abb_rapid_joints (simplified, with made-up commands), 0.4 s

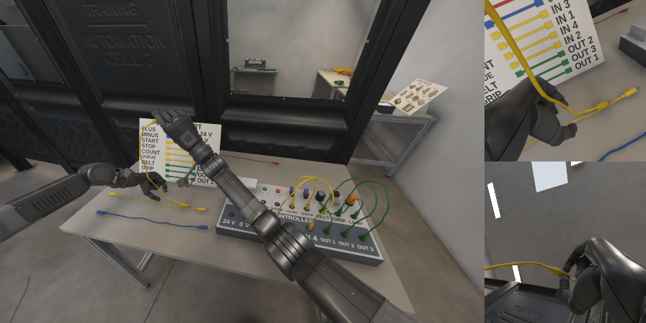R joints 56 -18 -38 56 -7 39 5, 567 247 1199, 65 70 30, -50 10 86, 1, tips 17 34 106, 19 55 109, 7 45 63, -10 43 56, -22 42 51. L joints 71 65 -76 85 99 -45 3, 543 327 884, -9 -33 -94, -97 25 0, 17, tips 15 -24 124, 15 -69 125, 7 -43 74, -10 -40 66, -21 -39 59. Torso joints 279. Base. Head 0 34. Camera 107 4 1383, 79 0 -61, 0 -100 0
T_ROB_R: MoveAbsJ [56.4,-17.8,-38.1,55.8,-7.0,38.7,5.0], v10, fine, tool0;
T_ROB_R: g_MoveTo 0.9;
T_ROB_R: Set_thumb [17.3,34.4,106.3];
T_ROB_R: Set_index [19.3,55.3,108.5];
T_ROB_R: Set_middle [6.7,45.3,62.7];
T_ROB_R: Set_ring [-9.8,42.7,56.3];
T_ROB_R: Set_little [-22.1,42.2,51.2];
T_ROB_L: MoveAbsJ [70.6,64.8,-75.7,85.1,99.3,-44.9,3.4], v10, fine, tool0;
T_ROB_L: g_MoveTo 17.0;
T_ROB_L: Set_thumb [14.8,-24.2,124.0];
T_ROB_L: Set_index [15.0,-69.1,124.9];
T_ROB_L: Set_middle [6.6,-43.2,74.1];
T_ROB_L: Set_ring [-9.8,-39.9,65.9];
T_ROB_L: Set_little [-21.5,-38.8,59.2];
Set_torso [279.1];
Set_base [0.0,0.0,0.0];
Set_head [-0.1,34.5];

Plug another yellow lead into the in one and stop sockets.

T_ROB_R: MoveAbsJ [57.5,-13.4,-40.9,57.9,-1.6,38.7,4.5], v60, fine, tool0;
T_ROB_R: g_MoveTo 0.0;
T_ROB_R: Set_thumb [19.2,49.4,97.9];
T_ROB_R: Set_index [21.9,41.1,98.9];
T_ROB_R: Set_middle [6.7,44.9,63.6];
T_ROB_R: Set_ring [-9.8,42.8,56.1];
T_ROB_R: Set_little [-21.6,41.8,51.5];
T_ROB_L: MoveAbsJ [70.6,64.8,-75.7,85.1,99.2,-44.9,3.5], v10, fine, tool0;
T_ROB_L: g_MoveTo 16.5;
T_ROB_L: Set_thumb [14.9,-24.1,124.0];
T_ROB_L: Set_index [14.9,-69.2,124.9];
T_ROB_L: Set_middle [6.6,-43.2,74.2];
T_ROB_L: Set_ring [-9.8,-39.9,65.6];
T_ROB_L: Set_little [-21.4,-38.8,59.4];
Set_base [0.0,0.1,0.0];
Set_head [-0.2,34.5];
